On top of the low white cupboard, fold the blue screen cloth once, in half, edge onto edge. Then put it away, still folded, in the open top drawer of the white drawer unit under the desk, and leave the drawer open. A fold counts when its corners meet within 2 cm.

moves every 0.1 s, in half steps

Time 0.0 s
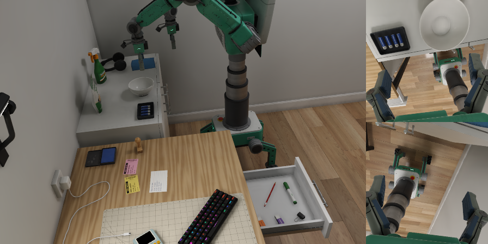C537 R457722737500600500488500599116e497602775 L419711655500600500488500599116e494617643

R502498501 L502496501
B502499494
B506495480
B510491463
B514487449
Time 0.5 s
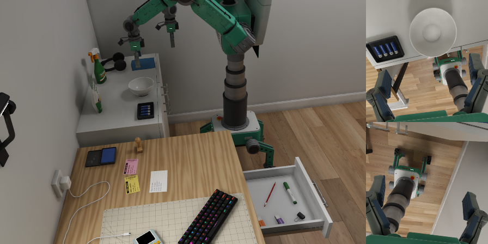C537 R456722745500600501495499600116e498603780 L412711667500600501496499600116e488617648

B517485440
L502496508 B517485439
B515488446
B511491460
B506496477
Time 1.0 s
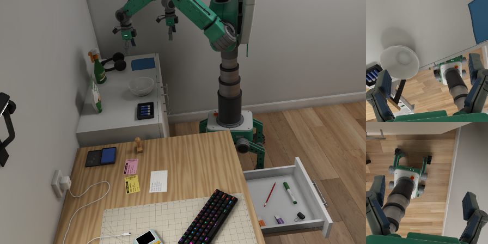C537 R456722772500600499514501599116e504602796 L398711703500600499514501599116e468617670

hold
hold
hold
hold
hold
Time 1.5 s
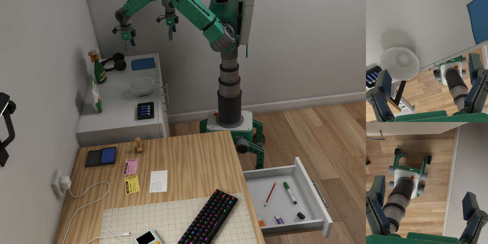C537 R456722770500600500514500599116e504603796 L397711702500600500515500599116e467617670

hold
hold
hold
hold
R500498500500498500486 L503498502500502500486
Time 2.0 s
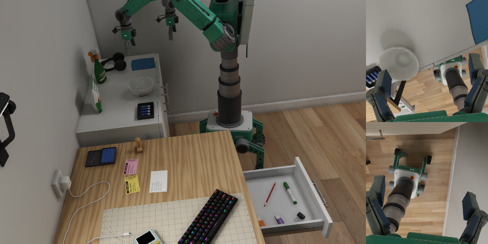C537 R456722771500600500514500599116e504603797 L398711702500600500515500599116e467617671

R486500504500484500500 L511502520500510500500
R471504506500470500471 L518506540500520500471
R464506507500462500500 L521508549500526500500
R462506506500462500460 L521508549500526500460
R464506507499462502460 L523510548500526500476
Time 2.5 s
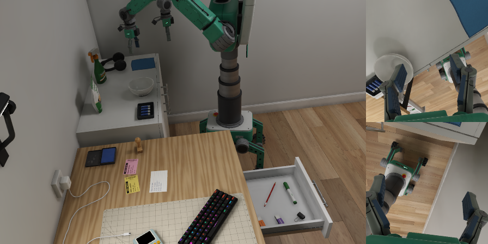C537 R447724772501600500485500599116e498607802 L402713713500600500534500594073e467618675

R465508505499462502460 L523512548500526500484
R465508505502460501500 L522514547500526500500
R464510507502462501460 L520516546502526501484
R465512505500462500467 L520516546502526501500
R468512505499462502460 L521518544500526500484
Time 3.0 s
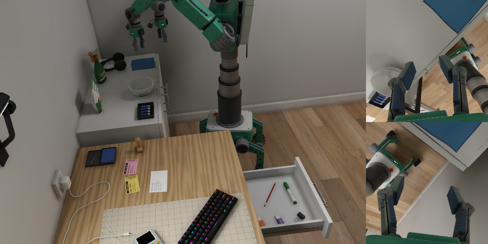C537 R437727774501600500451500587067e490614808 L407718726500600500556500583040e466621680

R467512506499462502460 L521520544500526500500
R467514506500462500465 L519522543500526500491
R468516505500462500500 L518522540502526501500
R468518503499462502500 L519526539502524501500
R470520504501462503500e469542519 L519528539500524500500
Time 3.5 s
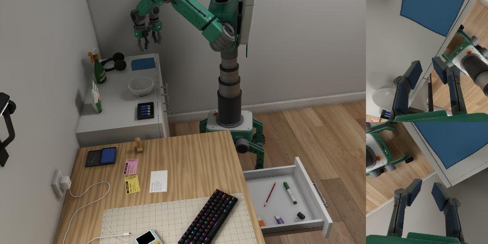C537 R428732776500600500423501564021e482623814 L412725737500600500574500567022e465625686

R472522505502462501500 L518530538500526500500
R473522503500462500500 L517534535500526500500
R474524501499462502500 L514536531500526500500e476538509
R476526502499462502500 L515536529502526501500e469542501
R477528501500462500500 L513538526502526501500
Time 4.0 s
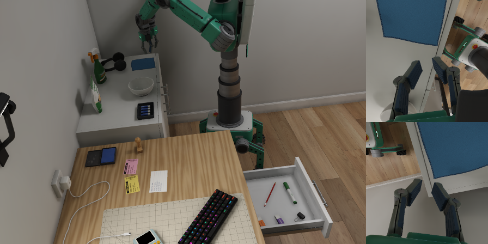C537 R420740777500600500406501533021e476633818 L416736747500600500588500547022e461633691

R478530502502462501500 L512542523502526501500e475544507
R480530503501462503500 L512544523501526498500e472550505
R484532500499462502500 L511544520500524500500e477548508
R487532499500462500500 L509544517502524501500e483544513
R491528500500462500500 L507538511502526501500e487538511
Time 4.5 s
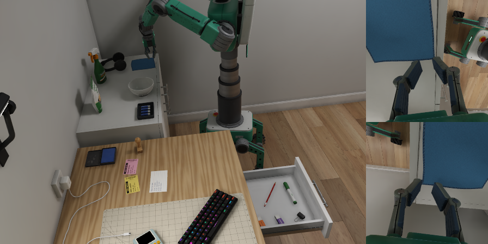C537 R415749778501600500400501497021e470644819 L418748753501600500597499525022e456644693

R496520500499466502500 L506528506502524501500e487532506
R498508499499478502500 L505514503500516500500
R501500498
hold
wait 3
R504494498 L503496495
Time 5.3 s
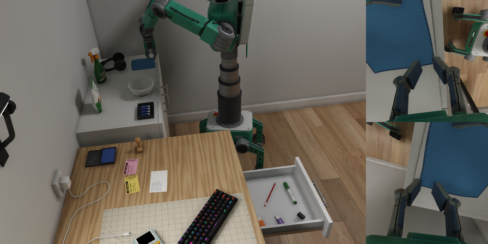C537 R414751778500600499401500484021e469647821 L418751754501600500599499516022e455647694

L503494495
hold
hold
hold
R503532499 L503532499e482538499
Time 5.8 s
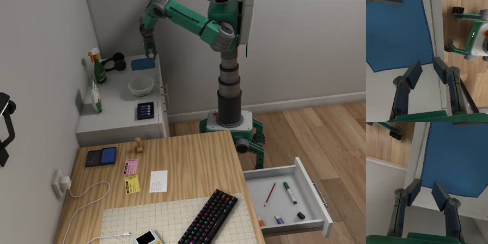C537 R415751778500600499401500484021e469647821 L418751753500600500599500516022e455647694

R503564499502502501500 L502564501502502501500e475562504
R501562498 L502564501e483556506
R499534497500502500495 L501536498500502500495e492536507
R504512500 L506512497e496518502
R509506500500500500490 L508506498500500500490
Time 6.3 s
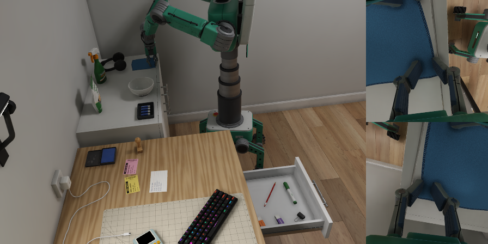C537 R415762778500600500401500486010e466653819 L419762754500600500599500514017e451656694

R507504499 L508506498
R507504499501500498497 L508504498500500500496
R509504500 L508504498
R509502500500500500495 L508502498500500500495
R509502500 L508502498
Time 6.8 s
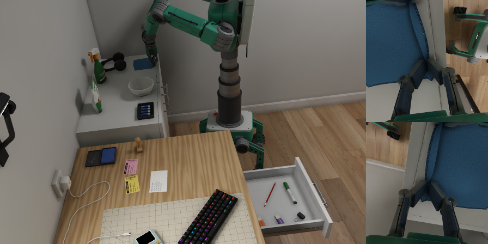C537 R416763778499600499401499486003e466653819 L420763754499600500599500515003e452655695

R509504500 L508504498e492514493
R509504500 L508504498e488518489
R509504500 L508504498e489518491
hold
hold
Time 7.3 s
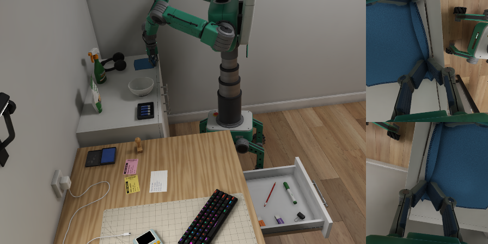C537 R417762778499600499401499486003e467652819 L421763754499600500599501515003e451656693

hold
R492480498 L493478496
R479454497 L478454494
R462438494 L460438493
R454440492 L452440491
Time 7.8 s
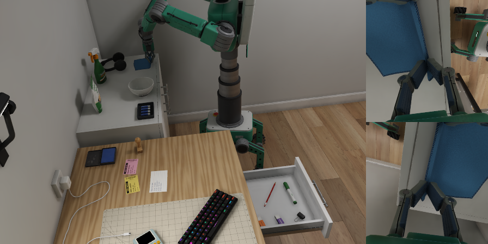C537 R412755778500600499401500486003e468650819 L416755754500600500599500515003e451654691

R446452490 L441452490500502500500
R445468492 L441468490
R465484494 L463484493500500500500
R488492498
hold
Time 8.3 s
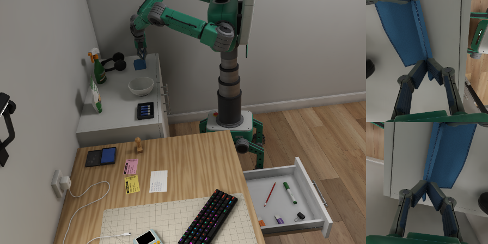C537 R401748777500600500401500486003e466653815 L404748752501600500599499514003e449656689

hold
hold
hold
hold
R501498498 L502496497
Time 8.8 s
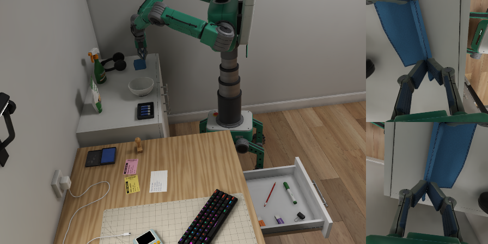C537 R401748777500600499401500486003e466652816 L405748752500600500599500514003e449656690

hold
hold
hold
hold
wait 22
R483508497500494500500 L486508497500494500500
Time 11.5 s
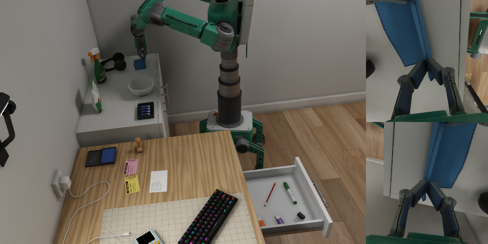C537 R401748777500600499401500485003e466653815 L404748752500600500599500515003e449656689

R466520495500490500500 L471520495500488500500
R462534494501492498500 L466534495
R466538495 L472540493
R478536494 L481538494
R486530497501500503513 L487530495501500503513
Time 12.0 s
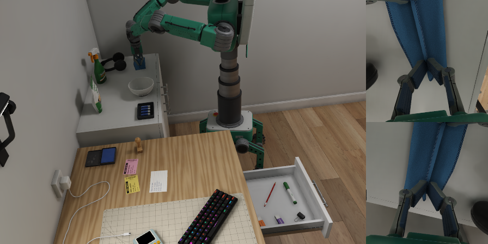C537 R392758776501600500402501480003e461665809 L396758751501600500598499519003e447668692

R494518499 L495516497
hold
hold
hold
R501496498
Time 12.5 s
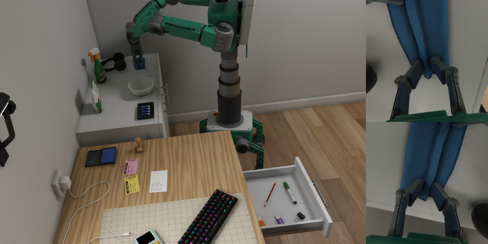C537 R391760776500600500402500480016e461667808 L396760751500600500598500519016e447670693

R501494498500500500504 L501494498500500500505
R502478497 L501478498
R505460499500500500503e504490509 L505460499
R515454506 L519454495
R526460515 L534462492e496466482
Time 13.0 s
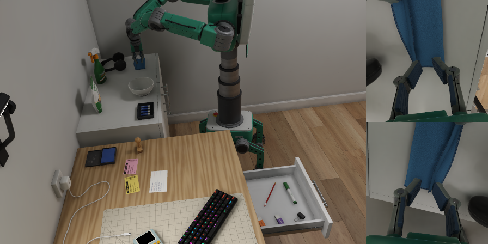C537 R392753777500600500402500481023e462663811 L398753751500600500598500519021e448664692

R538474522 L544476491e499466481
R541486521 L545486489500500500503
R529492514 L532492493
hold
hold
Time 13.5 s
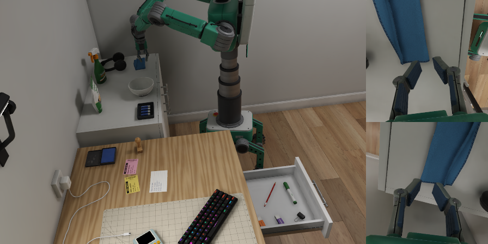C537 R399750781500600499402500480023e465656818 L405750750500600500598500519024e449655688

hold
hold
hold
hold
R472504493502502501503
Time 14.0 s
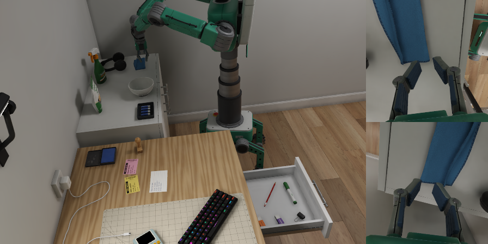C537 R398751781500600500402500481023e465656818 L405750750500600500598500519024e448656688

R446512490502502501504
R448522486500504500500
R466524490
R487514495
R497502498
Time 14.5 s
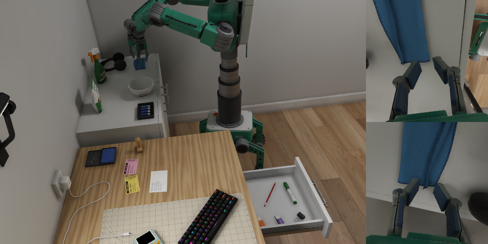C537 R388756779501600500401501483027e461668809 L405751750500600500598500519024e448656688

hold
hold
hold
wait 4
R504494500
hold
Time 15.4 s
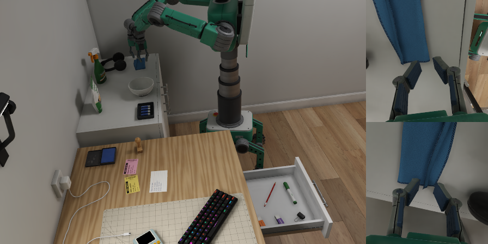C537 R388756779500600500401500483027e461667809 L405751750500600500598500519024e448656688

R503496499
hold
R506498497500500500473 L497500498500500500476
R532496493500502500500 L471516502500504500500
R553496491 L449534505500506500500
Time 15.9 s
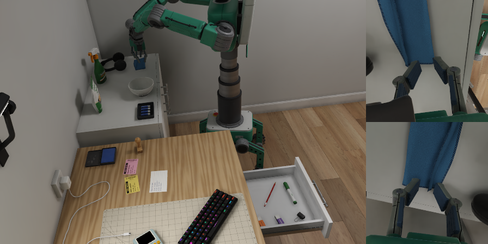C537 R392756778500600500401500484027e461665811 L400753750500600500598500517024e448659689

R542508494 L461538503500506500500
R514520496 L484532500
R489518496 L485518494
R473508494 L474508492
R468502491 L468502491
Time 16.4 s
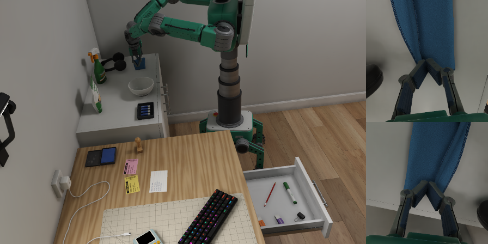C537 R391760778501600500401500484000e461666810 L393760750500600500599500516000e447672692

R470502492 L472504493
R479506493 L479506493
R489508496 L490508494
R497508498 L498508496
R501506498 L501506498
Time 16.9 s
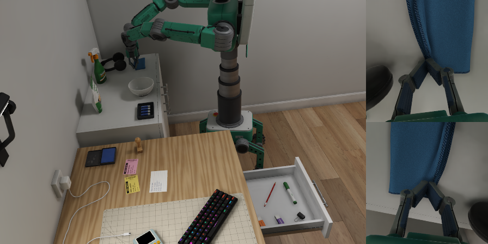C537 R387762777501600500401500484000e460673806 L388762750500600500599500515000e447680695

R503504499
hold
hold
R503498499 L504498498
R503480499 L504480498
R504460498500502500525 L505460496500500500525
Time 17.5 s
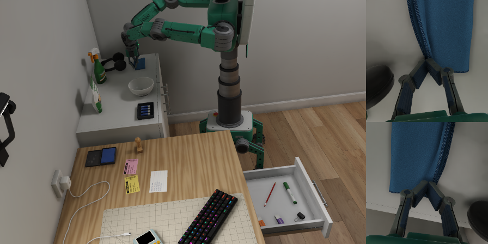C537 R386760777500600500401500484000e460672805 L388760750500600500599500515000e448679695

R510448499 L511450497
R516454500e505476515 L517454498
R513472501e503492511 L513470498
L506488497
hold
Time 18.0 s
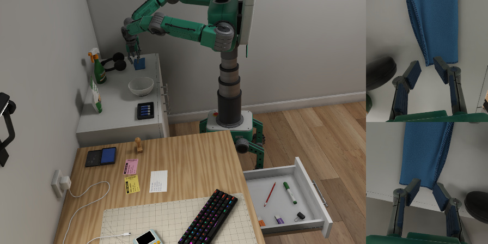C537 R389753777500600499401500485025e461666809 L390753750500600500599500516025e447671693

hold
hold
hold
hold
R526500508 L531500499
R548504516500502500500 L561504498500502500500
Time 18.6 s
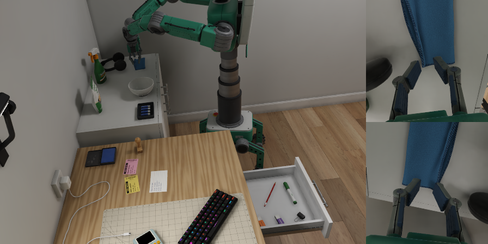C537 R392754778500600500401500485025e461664810 L393754750500600500599500515025e447669692

R559502522500504500500 L574504499500504500500e500456479
R555506520500504500500 L567506499500504500500e500472484
R534522513 L540522498
R514538503 L515538497
R502538497 L504540498
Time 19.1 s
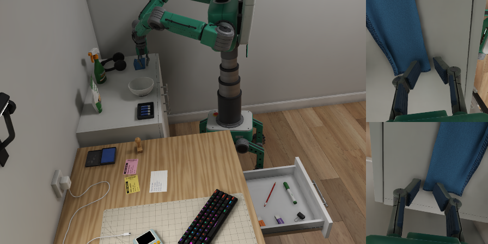C537 R401759782500600499401500487025e464659817 L405759750500600500599500513025e447662689

R499528497500500500493 L499528497500502500493
R501512498 L501512498502502501500
R501506498500500500487 L501506498503500499487
L499504497501500498500
R498506499501500498483 L499504497500500500496
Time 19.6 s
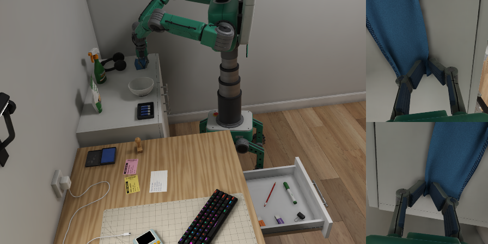C537 R400763781500600499401500487006e463662816 L404763750500600500599500512007e447665690

R498504499 L498504496500500500500
R498504499500500500495 L498502496500500500495
R498504499
R498504499 L498504496
R498504499 L497506498
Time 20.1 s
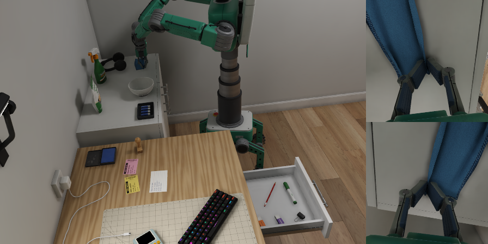C537 R399762781499600499401499487003e463663816 L403762750499600500599501513003e447665690

R497506498 L498506496
hold
L499506497
hold
hold
R492478498 L491478495
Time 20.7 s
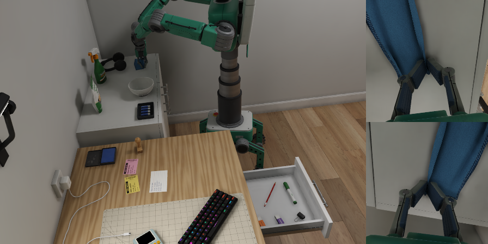C537 R399762781499600500401499487003e463663815 L403762750499600500599501513003e447666690

R483450497 L482450495
R481424496e504480498 L481424494
R492410493e507470499 L492410493
R514404487e514452503 L515406486
R539410476e520440505 L538410473
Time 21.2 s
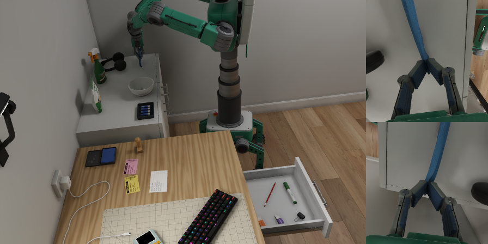C537 R397742779499600499401499487003e465653816 L401742748499600500599501513003e448654686

R563428462e525438505 L561426461
R578444452e527442501 L579444451499500497500
R588462447e524450498 L588464447
R591474446 L591474446
R592482444 L592480444
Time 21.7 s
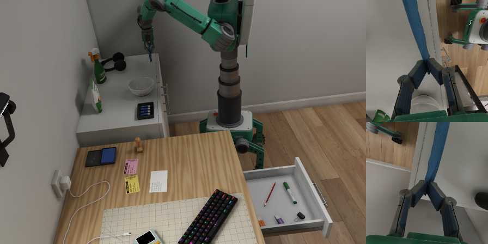C537 R418730767499600500401499487003e474636817 L422730735500600500599500513003e456631673

R592486444 L594486443e529448457
R594488443 L594490443e530454460
R591492446 L591492446e530458467
R577496454 L577496454
R560498463 L559498465
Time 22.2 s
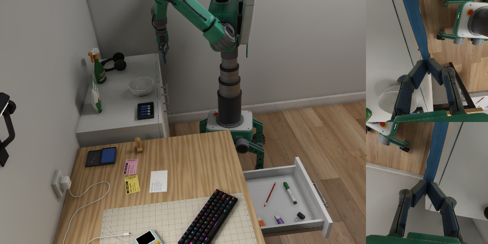C537 R441729753499600500401499487003e480624810 L445729721500600500599500513003e465616664

R534498480 L532498479
hold
L502498501
hold
hold
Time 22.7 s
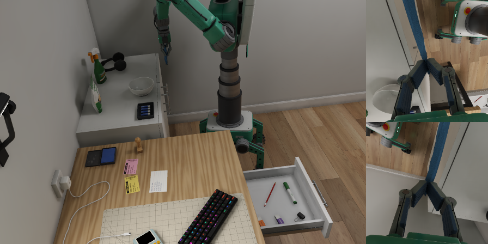C537 R443729751500600499401500487003e481623808 L447729720500600500599500513003e467615663

hold
hold
L503498502
hold
hold
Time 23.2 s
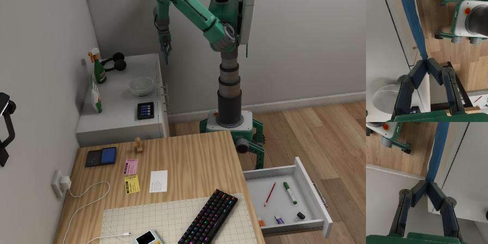C537 R443729751500600499401500487003e481623808 L448729720500600500599500513003e467615663

hold
B499501501
B494504505
B485509510
B476515517
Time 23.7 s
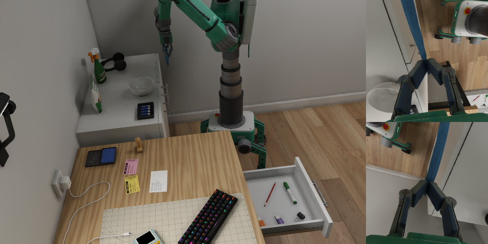C537 R446729747500600499401500485003e483623805 L451729716501600499599499515003e471615660

B468521523
B461526528
B454529533
B449532537
B445534539
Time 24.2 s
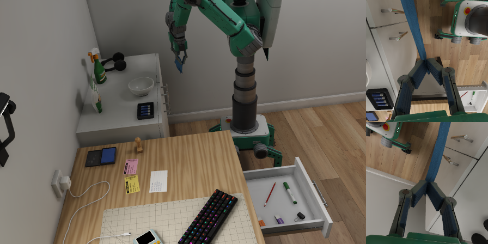C537 R463729720500600500403500475003e494623780 L471729689501600500597499525003e498615635

B442535541
B442535542
B442535542
B444534540
B448532537
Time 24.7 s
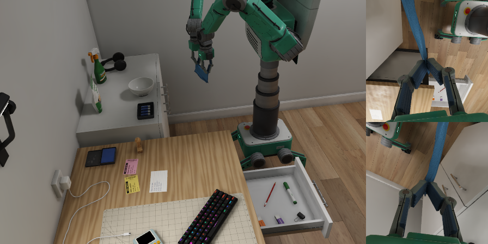C537 R497729682500600500409500459003e514623751 L510729654500600500591500541003e541615607

B453529534
B459526530
B466521525
B474517519
B483511513
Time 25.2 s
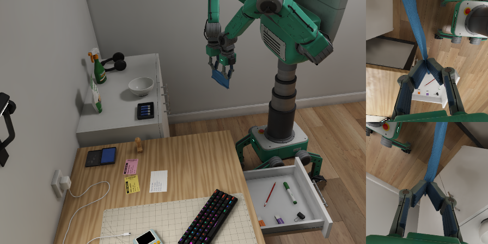C537 R518728664500600500413500450003e530623732 L534729637500600500587500549003e572615593

B492506506
B497504504
B498511507
B497521514
R508496491502500501500 B496532521
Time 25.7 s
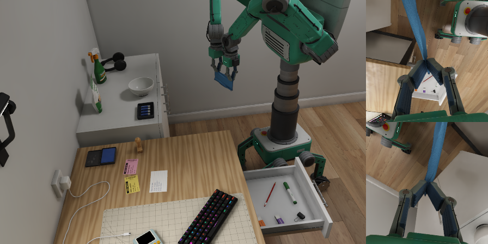C537 R521729657501600498415500447003e533623724 L538729630501600499585500552003e579615586

R509496484 B494542528
B491550533
B490556538
B489560542
B488564545
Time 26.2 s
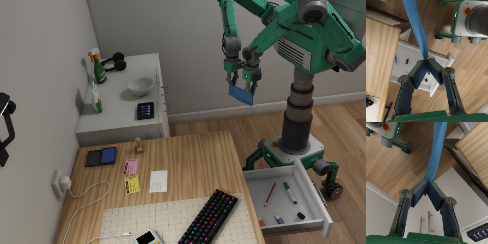C537 R537729619500600500422500437003e540623685 L557729594500600500578499562003e604615555

B487565546
B487566547
B487566547
B487565545
B488560542
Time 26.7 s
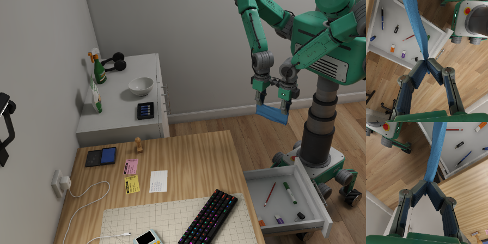C537 R564729573500600500434500425003e556623641 L588729552500600500566500575003e640615522

B490555538
B492547533
B493539527
B495530521
B497520514
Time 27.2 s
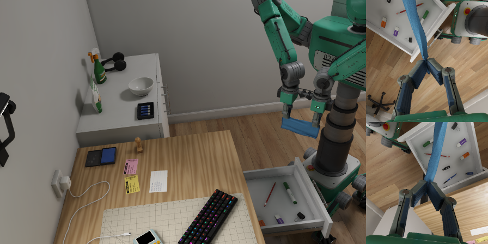C537 R589729544500600500443500418003e570623612 L615729526500600501557499582003e668615504

B498510507
hold
hold
hold
hold
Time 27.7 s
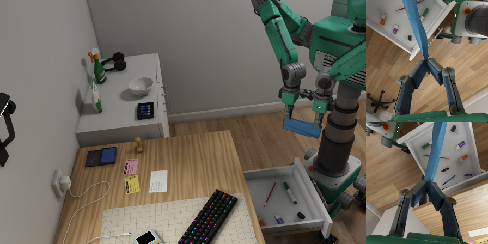C537 R589729544501600499444500417003e572623609 L615729526501600500556500583003e671615503

hold
hold
hold
hold
hold
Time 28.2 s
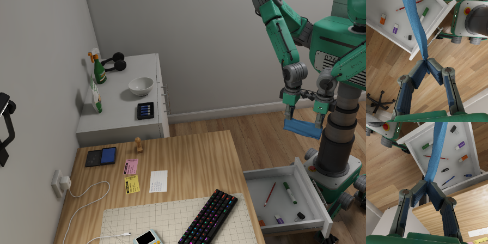C537 R590729543500600500444500417003e573623608 L616729525500600500556500583003e672615502

Le498508487
Le500522463
R502498501 Le504538440
Le505548431
Le505554431
